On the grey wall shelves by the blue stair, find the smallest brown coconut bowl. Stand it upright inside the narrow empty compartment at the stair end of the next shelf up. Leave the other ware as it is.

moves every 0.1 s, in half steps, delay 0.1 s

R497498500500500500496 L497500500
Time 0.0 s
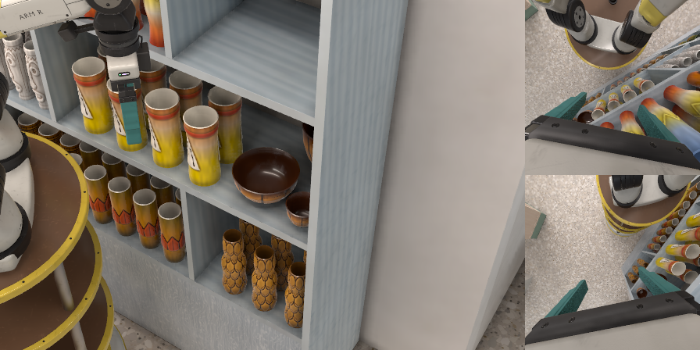C544 R443725515500600500479500598110e361690516 L402719609500600500479500598110e324690618

R502512503502502499500
R510530510506504495500
R517546515510506493506
R519554518510506493500
R523560517511508491500
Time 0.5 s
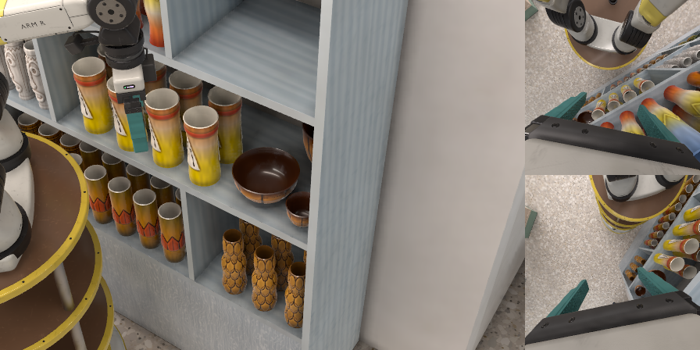C544 R446733517503600505482496598106e360690516 L402719609500600500479500598110e324690618

R527564515511510489500
R531568517513510487500
R533572520514510489500
R537578522514510489500
R537582522515512486500
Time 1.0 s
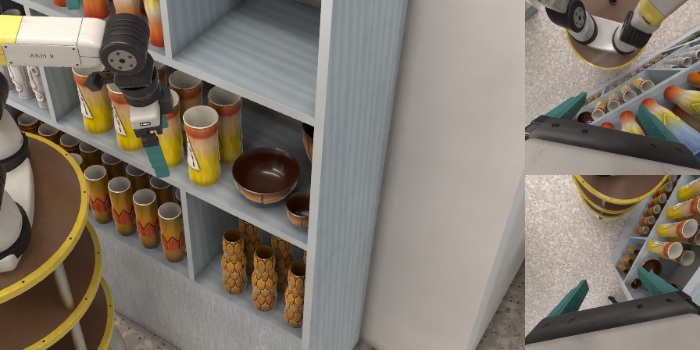C544 R456755523514598517491484598106e359690515 L402719609500600500479500598110e324690618

R535582526515512486500
R536580530515512486500
R540580532513512485500
R543580533512514486500
R544578534512514486500
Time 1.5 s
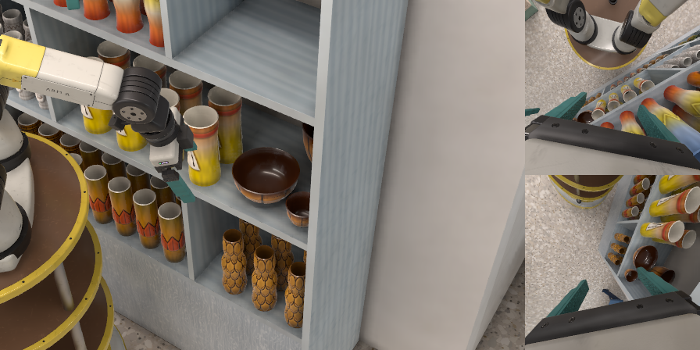C544 R467777532528592527501472596106e363691515 L402719609500600500479500598110e324690618

R545576536512512486500
R547572535510514487500
R547570535511514489500
R545566536510512487500
R542562536509512488500
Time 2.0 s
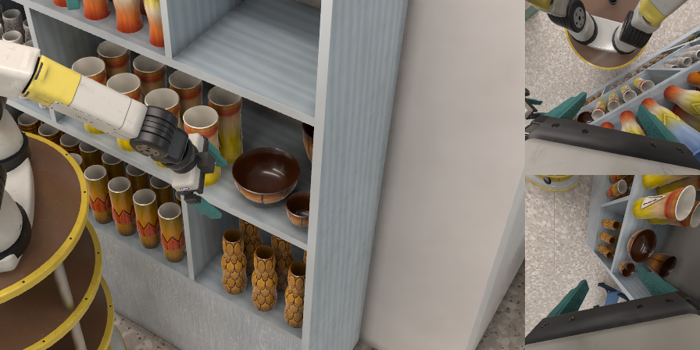C544 R480798541541585532509461592106e377693516 L402719609500600500479500598110e324690618

R542556536507514490500
R545552539507514490500
R544548542507512490500
R543544540506512491500
R543540540504512492500
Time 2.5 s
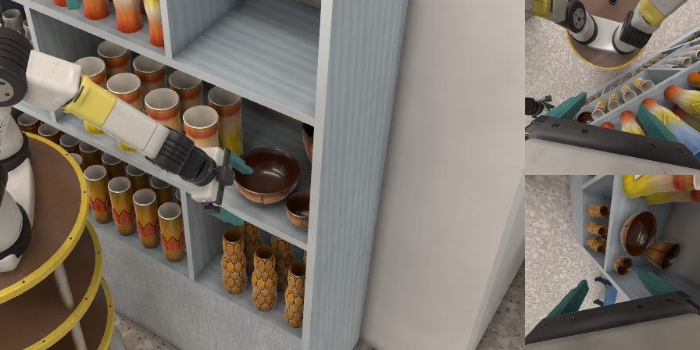C544 R492813552552580531517455587106e393699516 L402719609500600500479500598110e324690618

R543534540504510492500
R541530537504510492500
R537526535502510493500
R536522533502510493500
R534520532502508493500
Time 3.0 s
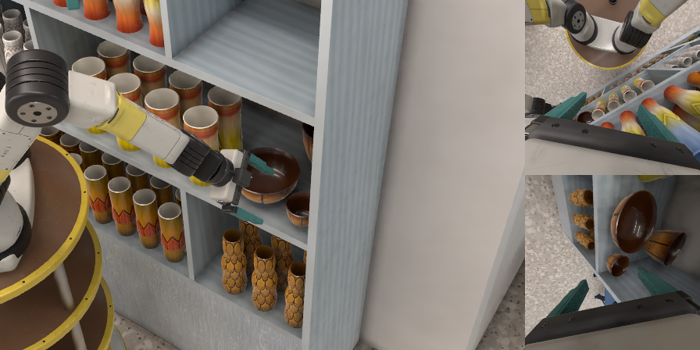C544 R503822561559576528523451584106e408708512 L402719609500600500479500598110e324690618

R531516527501508494500
R525514523499506496500
R523512523500506497500
R519510521500506497500
R513506513
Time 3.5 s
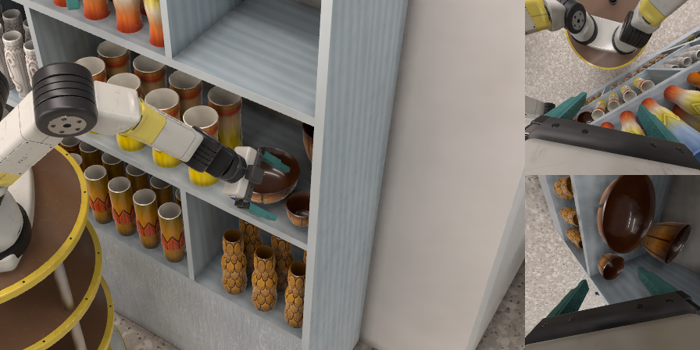C544 R510826567563574524526450583106e415713514 L402719609500600500479500598110e324690618

hold
R498498501
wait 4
R497496500
hold
hold
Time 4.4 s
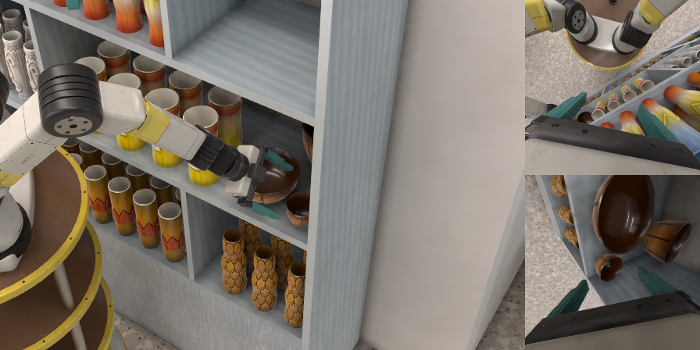C544 R511826569564573524526450583106e417714515 L402719609500600500479500598110e324690618

R499500498
R501504502498502501500
R506508505496502501500
R510512507494502499500
R515514506494502502500
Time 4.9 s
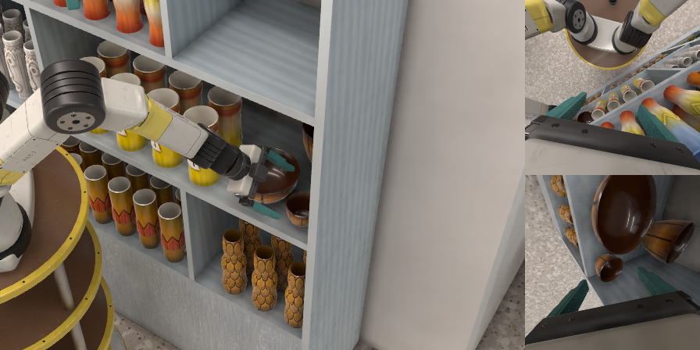C544 R513827570563574522527452583106e417715518 L402719609500600500479500598110e324690618

R516518508492502503500e519512541 L497498500
R519520508491502502500
R518524504490502503500
R518524504490502503500
R518522507491502504500
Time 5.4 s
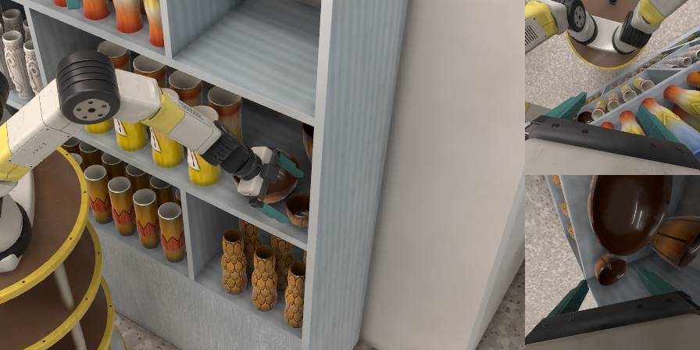C544 R519834571562578514530460587106e423718531 L402719609500600500479500598110e324690618

R516524505491502504500
R516522505490502503500
R516526501489502506500
R516524501489502506500
R512522499491502504500
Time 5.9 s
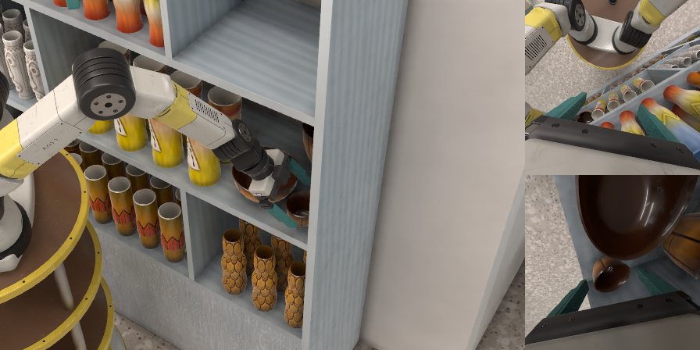C544 R524841572558582505534471589106e428725538 L402719609500600500479500598110e324690618

R510518500494500505500
R510514500494500505500
R506514498494500505500
R502510499
R500504500498500501500
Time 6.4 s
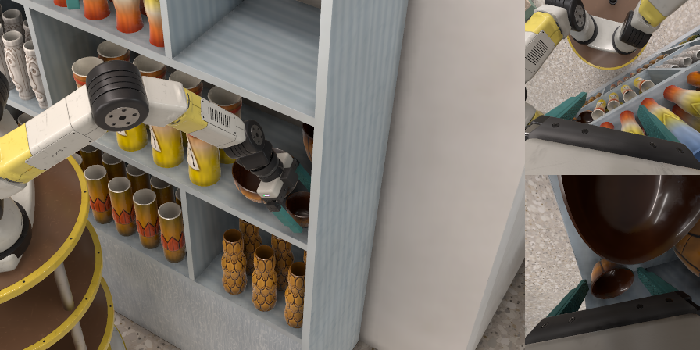C544 R526846572554584500535477591106e432730538 L402719609500600500479500598110e324690618

hold
hold
R499498498
R499498498500500500494
hold
hold
